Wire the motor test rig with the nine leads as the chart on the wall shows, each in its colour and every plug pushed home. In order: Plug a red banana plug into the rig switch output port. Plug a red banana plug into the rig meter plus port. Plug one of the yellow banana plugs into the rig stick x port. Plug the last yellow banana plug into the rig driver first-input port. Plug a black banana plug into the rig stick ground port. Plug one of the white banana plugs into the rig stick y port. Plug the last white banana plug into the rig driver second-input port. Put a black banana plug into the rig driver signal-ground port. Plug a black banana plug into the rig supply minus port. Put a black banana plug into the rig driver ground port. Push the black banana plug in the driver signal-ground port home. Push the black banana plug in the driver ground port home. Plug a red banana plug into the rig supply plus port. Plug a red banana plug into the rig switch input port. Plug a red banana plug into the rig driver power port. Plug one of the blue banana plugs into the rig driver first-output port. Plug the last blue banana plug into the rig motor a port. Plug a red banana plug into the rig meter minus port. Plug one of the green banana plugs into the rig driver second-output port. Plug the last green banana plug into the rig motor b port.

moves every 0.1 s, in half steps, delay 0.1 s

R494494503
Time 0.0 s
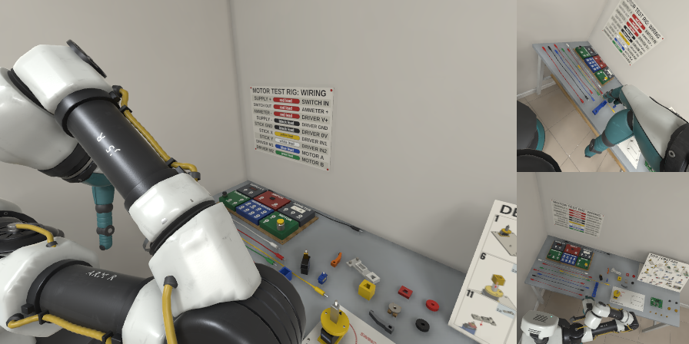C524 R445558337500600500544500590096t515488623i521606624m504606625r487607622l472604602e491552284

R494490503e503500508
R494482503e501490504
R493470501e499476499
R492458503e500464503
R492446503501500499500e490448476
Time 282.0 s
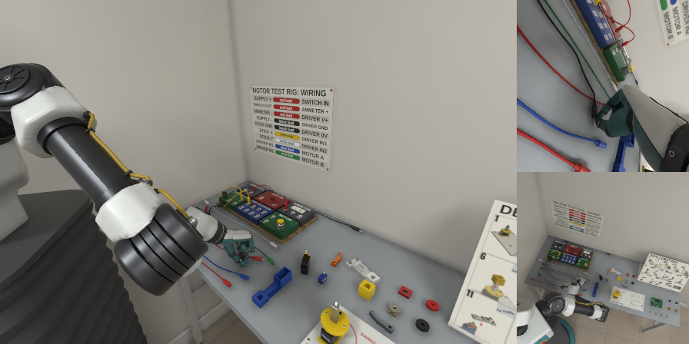C524 R478642398527594479563500577000t515540624i517553625m507543569r490541561l479539556e461557319

Rt500505498i501494498m500500501r500500501l500500501
Rt501508498i501493498m500500497r500500498l501501498
Rt500505499i500497499r500500497
Ri500499500r500501498
Rt501507498i501497499
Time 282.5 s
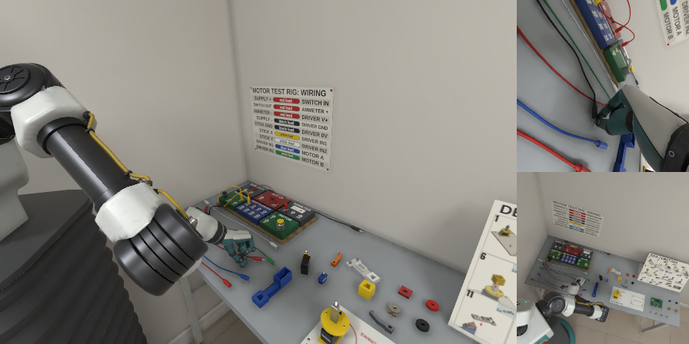C524 R478642399527594479563500577000t514540625i517550625m506543572r490540564l479540558e461557320

Rt501508498i501495499
Rt501509498i501493498m500500499r500500499l500500499
R500488500499506498500t501505498i500495498
R504472502499514496500t501496499i499505500m500500501r500500501l500500501
R504464505501522494500t501486500i498517501m500500503r500500502
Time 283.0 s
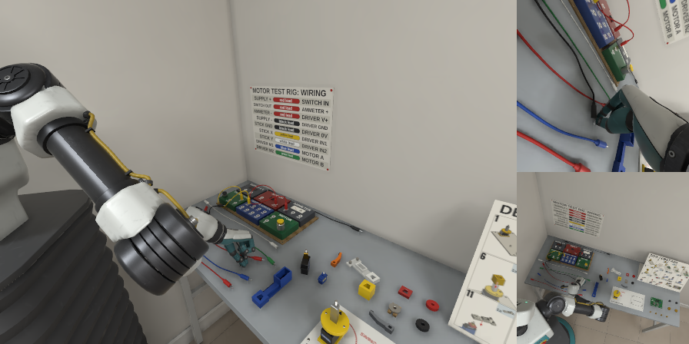C524 R479641398527594478565499576000t514541625i516552626m506543571r490541563l479540557e461557320

R502470506500532497500t501484500i499517500m500500502l500499503
R498478507502538499500t500487500m500500502r500500502l500500501
R498484507500540500500l500499501
R497486505501538502500
R498488507501538502500
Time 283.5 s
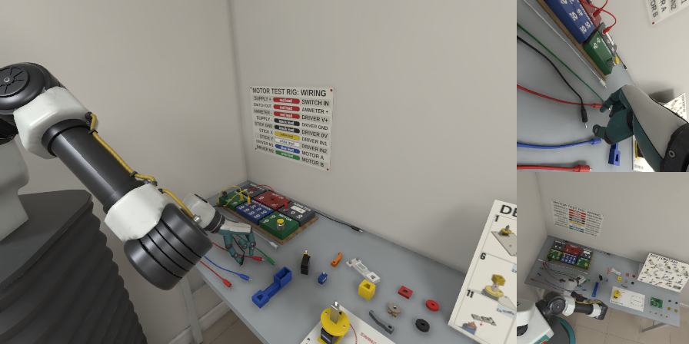C524 R479635399521594472584498555017t515525624i516569626m506543574r490541566l479539559e462560324

R498490507500540500500
R498490507500540500500
R496490508500538500500
R496488508500538500500
R495488509497540500500
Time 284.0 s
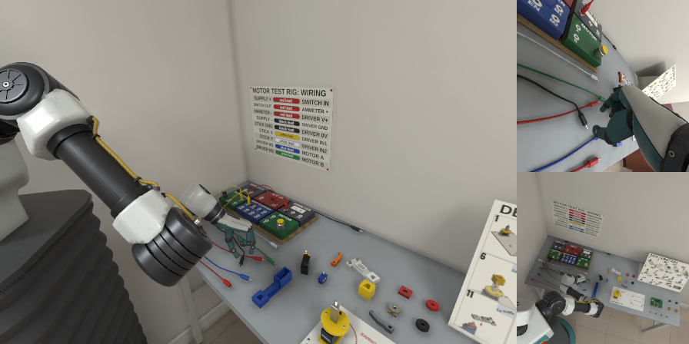C524 R479633400510594468597498525017t515524624i516569626m506543574r490541566l479539560e459566331

R493486511497540500500
R490492513498536501500
R488502514500530503500
R488506514500520503500
hold
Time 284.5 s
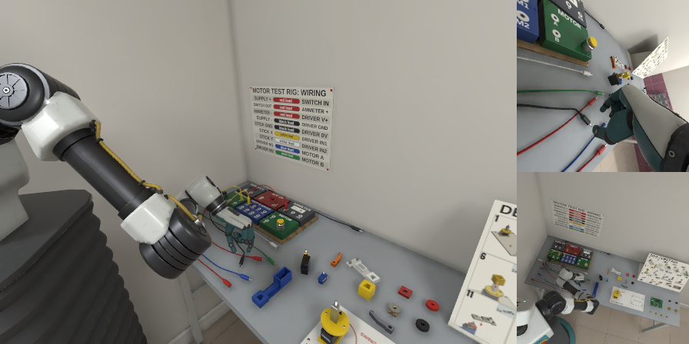C524 R477632403499594466600500495017t515524624i516569626m506543574r490541566l479539560e457572340

hold
R497498500500500500500
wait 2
R498500501t500502500i499498500
R500512500500504500500t500506500i500495500
R499524498500508500500i500494500
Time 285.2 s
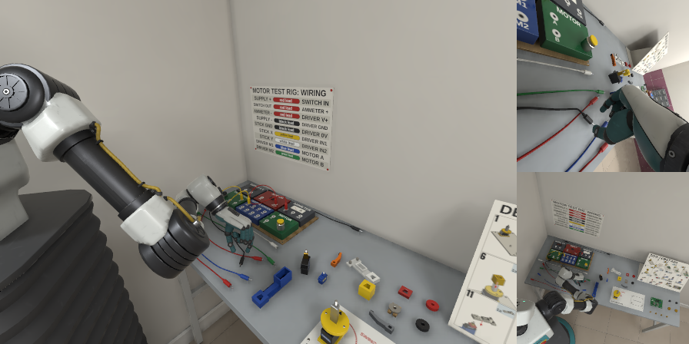C524 R476633403497594466600500493016t515525624i515568626m506543574r490541566l479539560e455573342

R499534498500512500500t500505500i500494500
R498534501499510498500t500504500i500494500
R498530501t500504500i501494500
R497524503500502500500t500504500i501493500
R497518500t500504500i501494500
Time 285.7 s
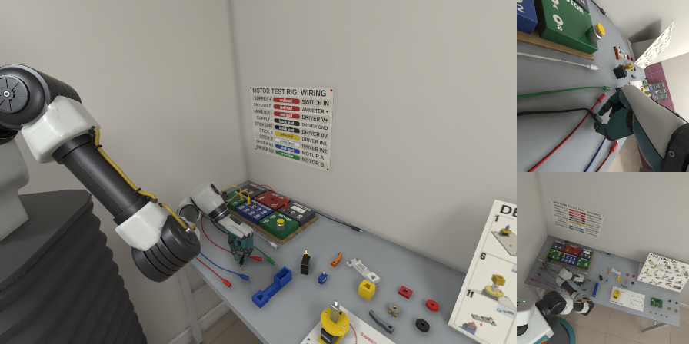C524 R476641403495594466599500486004t515533624i516559626m506543574r490541566l479539560e450578344

R497512500t500504500i501493500
Rt500503499i501496498
Rt501506498i502492497m500500497r500500498l500501498
R497508500r500500497l501500497
R496504501t501508498i502491497m500500497l501500497
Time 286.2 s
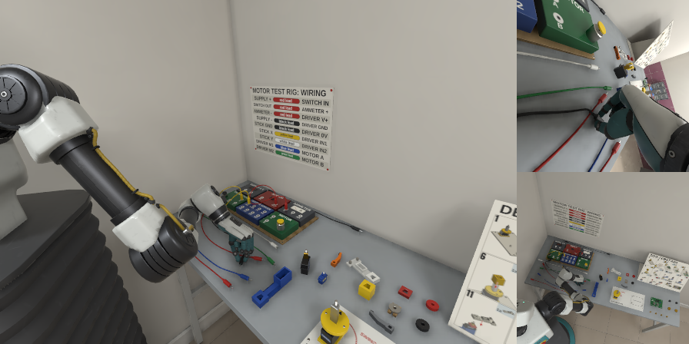C524 R477642403496594466599499485000t515535624i516556626m506543572r490541565l479539558e449578344

Rm500500497r500500497l501500497
hold
Rm500500497r499500497l500501498
hold
Rm500500497r500501498l500501498
R494504502496494501500
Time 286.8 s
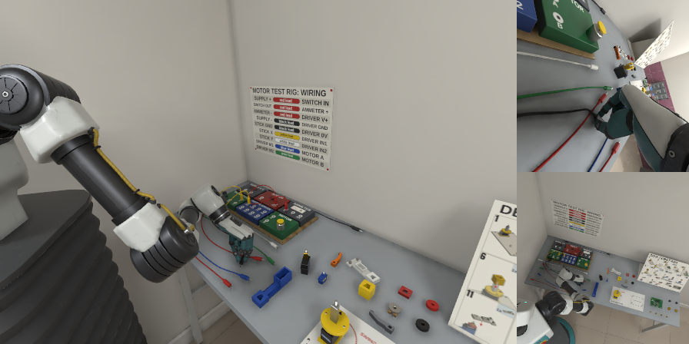C524 R477642403496594466599499485000t515535624i516556626m506544568r490540560l479540554e449578344

R494504502487484503500
R494504505480474504500
R494504505477470503500m500501499r499501499
R492504506477470500500
R491504505479470499500
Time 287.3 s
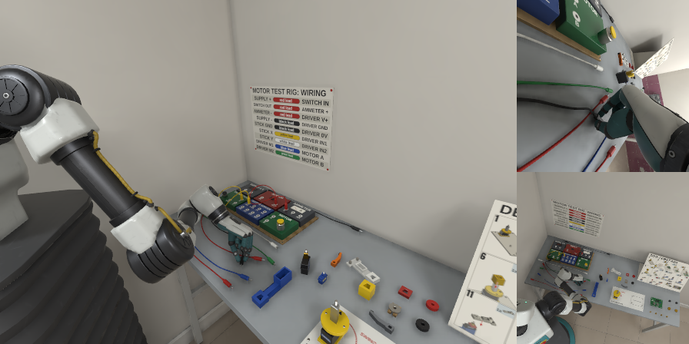C524 R477642403500589455600499499000t515535624i516556626m506544566r490542559l479540553e445581346

R493506503479470499500
R493506503478470498500
R493506503476470496500
R493504503476470496500
R493506503475476494500
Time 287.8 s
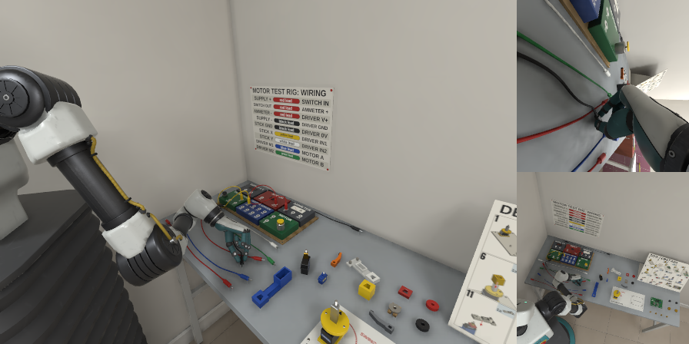C524 R476642403515579441597499524000t515535624i516556626m506545565r490542558l479540553e438585348

R495506504472484491500
R494508502475492492500
R496510501
R497510500494500499500
R497510500
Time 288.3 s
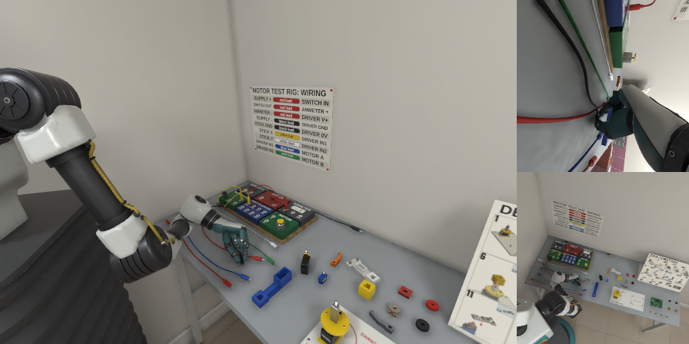C524 R476642404527566430594499535000t515535624i516556626m506545565r490542558l479540553e431588352

hold
R496504498
R497502497
hold
hold
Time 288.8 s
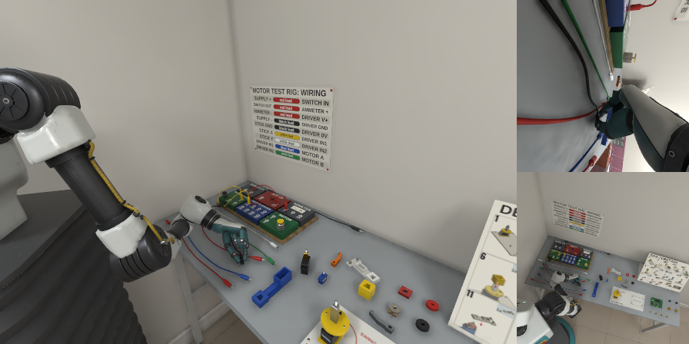C524 R476642404527565429594499535000t514535624i516556626m506545565r490542558l479540553e431588353

hold
R497500500
R498494501500500500500
R497474500501500494500
R496454498503500485500
R493444498507500474500
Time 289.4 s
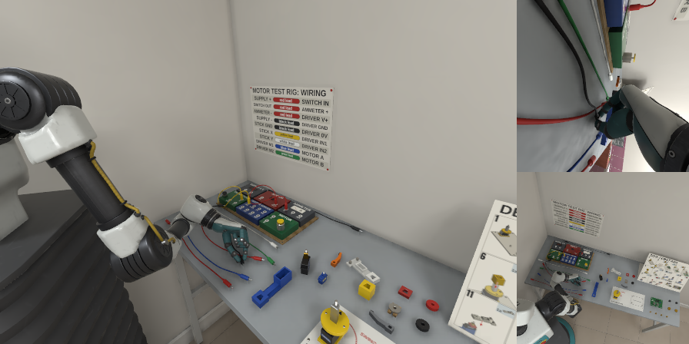C524 R476641404527565429594499535000t515535624i517556626m506545565r490542558l479540553e432588352

R492448499512500467500
R490454498514498463500
R493460498515498462500
R494464499515496462500
R494464499515496462500
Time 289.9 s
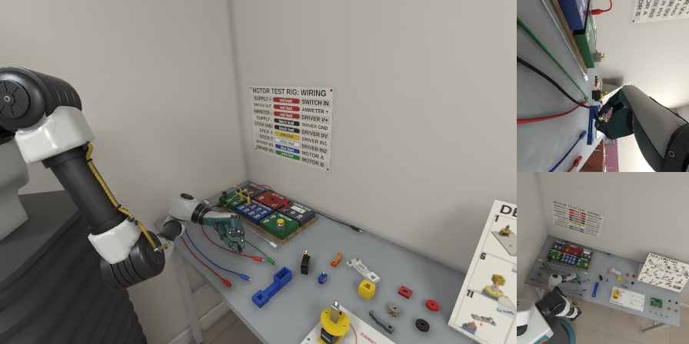C524 R475629403545563436589471534000t515535624i517556626m506545565r490542558l479540553e428588348

R494462499515496462500t502505499i500494499m500499501
R493460501515496462500m500499502r500500501l500500501
R493456501515494462500
R493454501515492462500r500499502
R493448503514490463500
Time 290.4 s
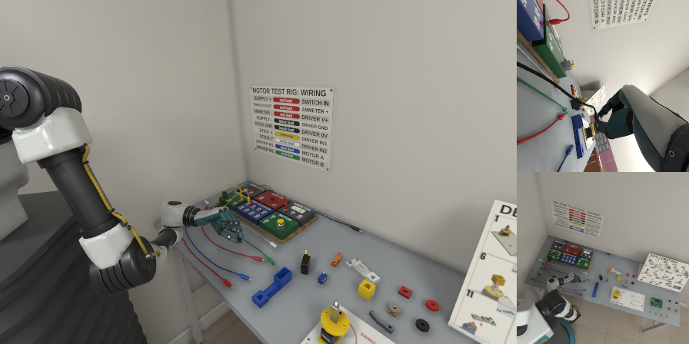C524 R475620404566553446574440531000t516534625i516555626m506544567r490542559l478541554e425589345

R493442503513488462500
R492432506514488463500
R492422509514486463500
R493406513514484466500t499503499i501497499m500500501l501500501
R493394516513484469500t499503499i501497499
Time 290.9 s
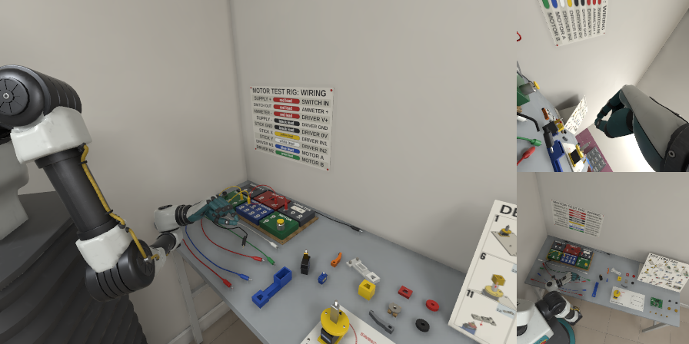C524 R474604405584535459548417528000t517538624i517551625m506544567r490541560l478540554e427588341

R491388518513486474500t499503499i500496499
R491384518512486477500t499504499i500496498m500500499r500501499l500500499
R492382519512486483500t500505499i501495498
R492382519512488486500i501495498m500500498r500501498
R492382519508488488500t500502499i501497499m500500499r500500499
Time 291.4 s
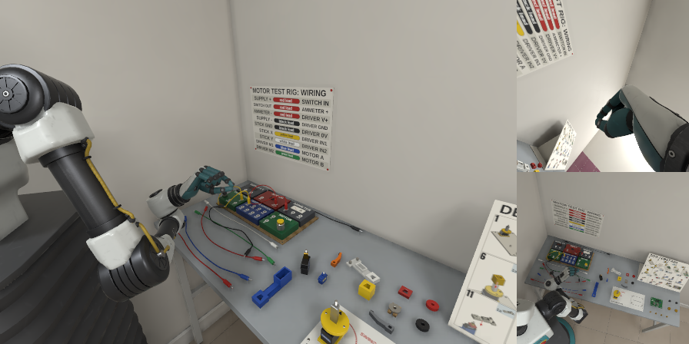C524 R473577410594520473527406523000t516539624i517550625m506544567r490542560l478540554e436584339

R494382518507488489500t500502499i500497499m500500501r500499500
R494382515508486491500l501500501
R494380512509486492500r500500501
R492378509512486496500
R492388506513486500500
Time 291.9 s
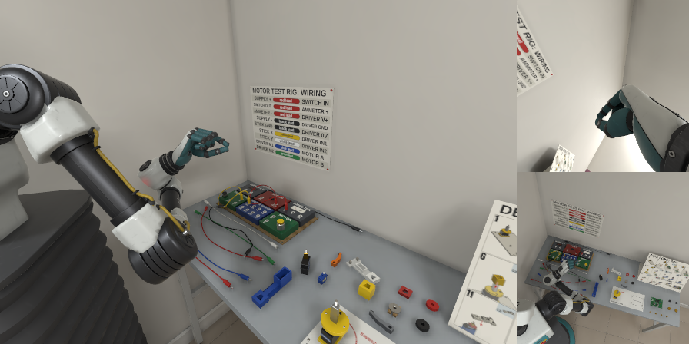C524 R472549414598515485517403518000t516539624i517551625m506544567r490541560l479540554e450578344

R493434503513486507500
R496484501513486516500
R497510500508492514500
hold
hold
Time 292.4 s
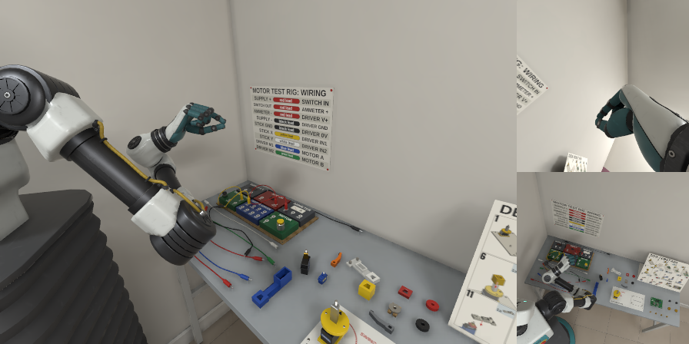C524 R472536415597523498523403510000t516539624i517551625m506544567r490541560l479540555e457573349

R497498503
hold
R495514504505496506500
R494544505509492518500
R489566509514486530500
R484572515515484534500
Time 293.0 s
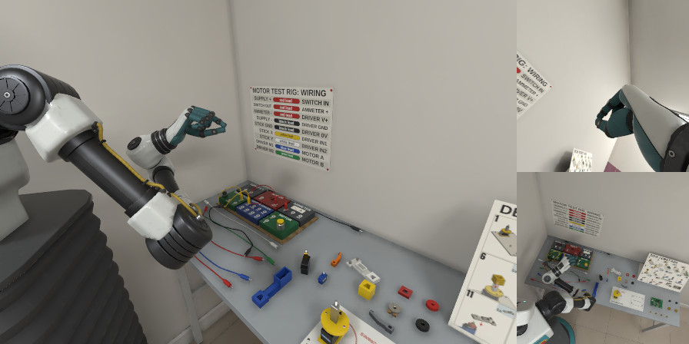C524 R472540415596528501528404508000t516539624i517551625m506544567r490541560l479540555e454575347

R479566525515482534500
R475562533515482534500
R472556538514480533500
R469556541514480533500
R468552544514480533500
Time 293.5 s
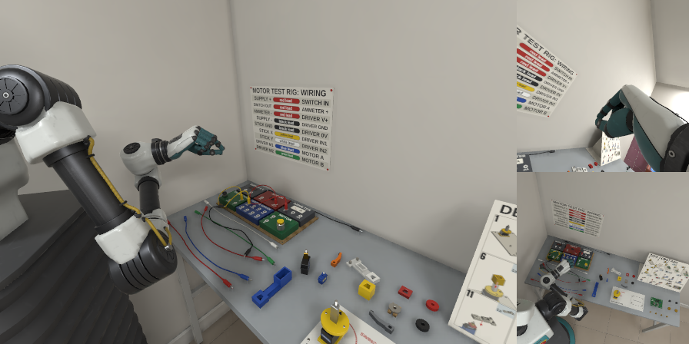C524 R467557422583552519553415502000t516539624i517551625m506544567r490541560l479540555e436585343

R468552546515480534500
R466552550515478534500
R467554552514480533500
R472556561514480533500
R477558570515482534500
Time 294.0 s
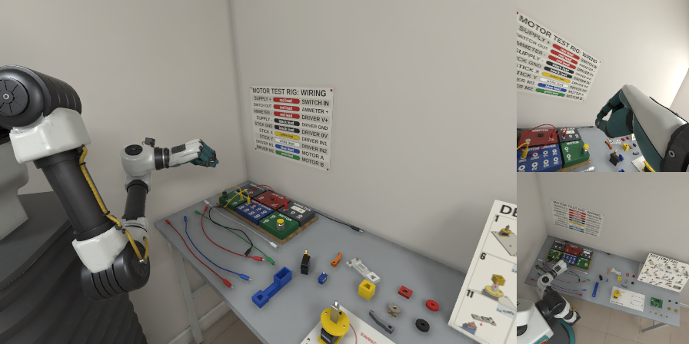C524 R458573435559570540576435504000t516539624i517551625m506544567r490541560l479540555e421590344

R484560582515486534500
R493558590516490533500
R502556598517492530500
R508556602517494530500
R510554602514496530500
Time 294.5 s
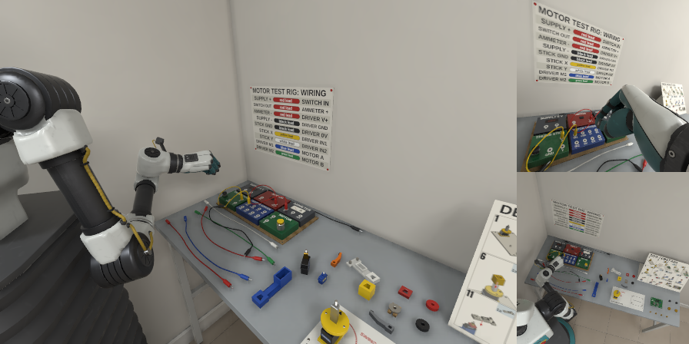C524 R455587454535576554589455505000t516539624i517551625m506544567r490541560l479540555e422590353

R513554602515496531500
R514558597514496533500
R512570588512498534500
R510582569510498535500
R506596546506498533500
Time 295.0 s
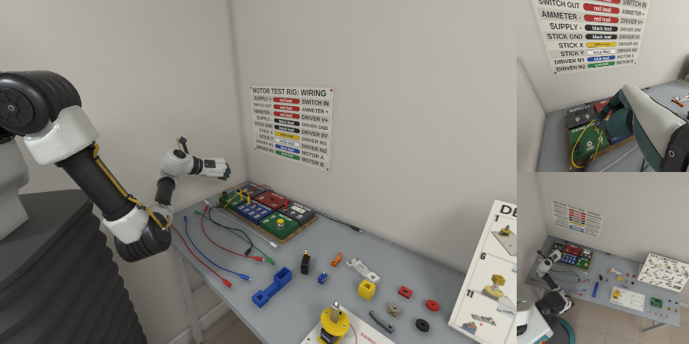C524 R458602479513576564598480504000t516539624i517551625m506544567r490541560l479540555e426589369

R506594523503498529500
R503580507498500517500
R502550499496500508500
R497524497
hold
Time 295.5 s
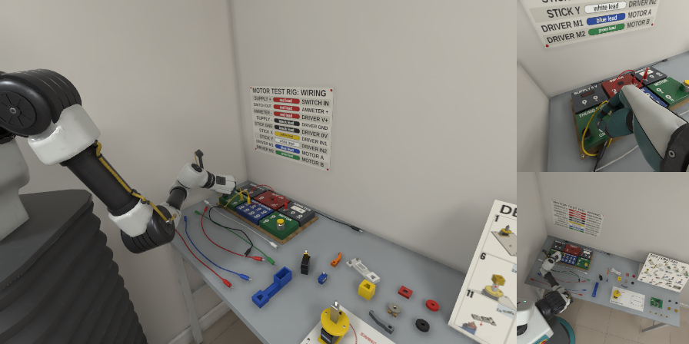C524 R459623486498576565600500504000t516539624i517551625m506544567r490541560l479540555e426588373

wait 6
R499496498
hold
hold
R499496498
hold
hold
hold
R499474493502502499500t500501500i500499500m500500501r500500501l500500501
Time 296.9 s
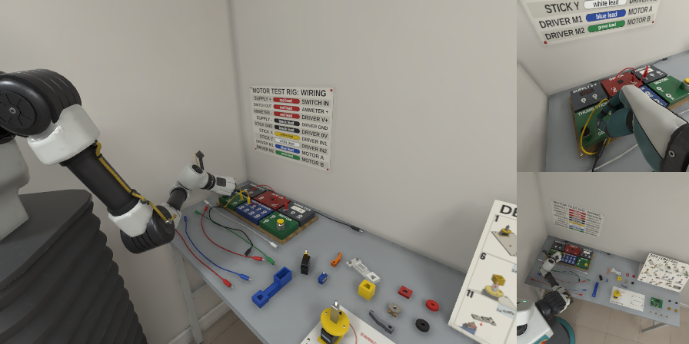C524 R459623485497576565600500504000t516539624i517551625m506544567r490541560l479540555e426588373

R504452479500504497500t499495501i499507501m500500503r500500502l500500502
R514450447492508499500t500488501i499515501m500500506r500498504l500499504
R523472414480514504500t500486500i499517500m500500506l500499504
R530492397471518508500t500490500m500500503r500499503
R533504394465518510500m500500501
